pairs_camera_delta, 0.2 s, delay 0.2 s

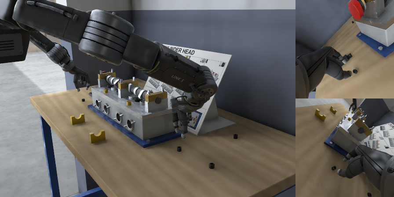R 100 102 923, 4 95 30, -37 -27 89, 16, tips 13 19 105, 13 60 105, 5 36 63, -8 33 56, -18 33 50. L -313 -48 1450, 4 95 30, -85 19 -49, 16, tips 12 -20 104, 13 -59 105, 5 -37 62, -8 -34 56, -18 -33 50. Base. Camera 442, -3 -95 -30

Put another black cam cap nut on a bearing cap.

R: position x=-1 y=+14 z=+6 rotation rx=+0.0 ry=+0.2 rz=+0.1 thumb thumb_x=+0 thumb_y=+0 thumb_z=+0 index index_x=+0 index_y=+0 index_z=+0 middle middle_x=+0 middle_y=+0 middle_z=+0 ring ring_x=+0 ring_y=+0 ring_z=+0 little little_x=+0 little_y=+0 little_z=+0 | L: position x=+0 y=+6 z=+2 rotation rx=-0.1 ry=-3.1 rz=-0.9 grip=+1 thumb thumb_x=+0 thumb_y=+1 thumb_z=+0 index index_x=+0 index_y=-1 index_z=+0 middle middle_x=+0 middle_y=+0 middle_z=+0 ring ring_x=+0 ring_y=+0 ring_z=+0 little little_x=+0 little_y=+0 little_z=+0 | base forward=+0 left=+0 turn_left=+0.0
